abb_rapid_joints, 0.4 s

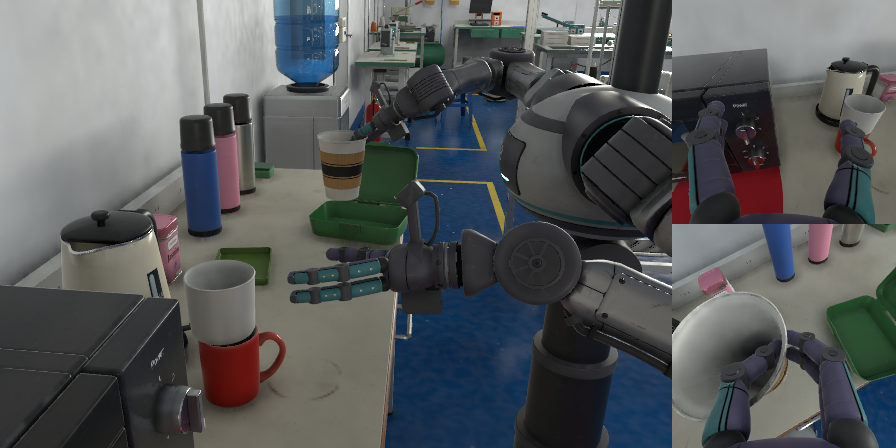R joints 130 82 51 139 41 76 1, 350 -302 260, 75 -28 -60, -42 -90 -10, 0, tips 0 -5 95, 8 5 96, -8 5 96. L joints 128 126 59 140 53 28 -75, 312 331 298, 98 -12 -15, -14 -98 -14, 83, tips 0 50 96, 8 -49 97, -8 -49 97. Torso joints 429. Camera 237 783 515, 13 -92 -36, -99 -14 0
T_ROB_R: MoveAbsJ [130.1,81.9,51.2,138.5,41.1,76.3,0.8], vmax, fine, tool0;
T_ROB_R: g_MoveTo 0.0;
T_ROB_R: Set_thumb [0.0,-5.0,95.4];
T_ROB_R: Set_index [7.6,4.8,96.5];
T_ROB_R: Set_middle [-7.6,4.9,96.4];
T_ROB_L: MoveAbsJ [128.2,125.7,58.8,139.5,52.6,27.6,-74.9], vmax, fine, tool0;
T_ROB_L: g_MoveTo 83.2;
T_ROB_L: Set_thumb [0.0,50.0,96.0];
T_ROB_L: Set_index [7.6,-49.4,96.7];
T_ROB_L: Set_middle [-7.6,-49.4,96.7];
Set_torso [429.1];

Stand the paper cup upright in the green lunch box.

T_ROB_R: MoveAbsJ [128.7,101.2,54.3,135.8,36.3,78.9,-9.9], vmax, fine, tool0;
T_ROB_R: Set_thumb [0.0,4.8,90.3];
T_ROB_R: Set_index [7.6,-2.7,93.0];
T_ROB_R: Set_middle [-7.6,-2.8,92.9];
T_ROB_L: MoveAbsJ [128.3,125.8,58.4,139.4,52.3,27.4,-75.0], vmax, fine, tool0;
Set_torso [430.6];
